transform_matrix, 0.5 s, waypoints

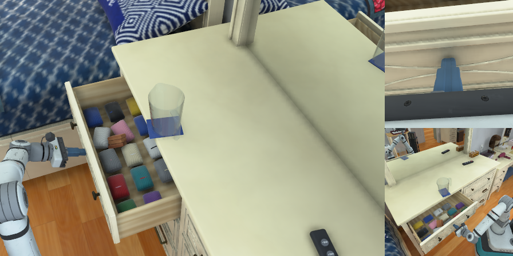R 552 146 116, 63 -64 -43, -71 -70 0, 0. Camera -161 -495 1310, 63 19 -75, 36 -93 6
matrix: 0.301 -0.711 0.635 0.552 -0.301 -0.703 -0.645 0.146 0.905 0.003 -0.426 0.116; gripper: 0.000

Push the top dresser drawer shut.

matrix: 0.300 -0.713 0.634 0.581 -0.301 -0.701 -0.646 0.117 0.905 0.003 -0.425 0.116
